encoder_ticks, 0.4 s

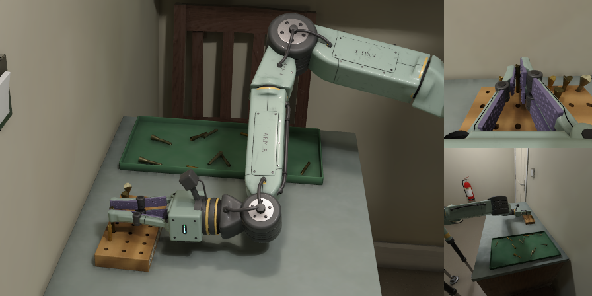R joints 16 103 -121 110 7 -90 -56, 856 223 66, 100 -5 -7, -5 -100 -2, 6. Torso joints 601. Base. Camera 635 1270 790, 4 -87 -49, -100 -7 4
2229,3215,672,3300,2130,1026,1414,6,601,0,0,2048

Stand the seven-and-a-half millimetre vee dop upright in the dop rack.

2223,3215,661,3295,2130,1027,1424,0,600,0,0,2048
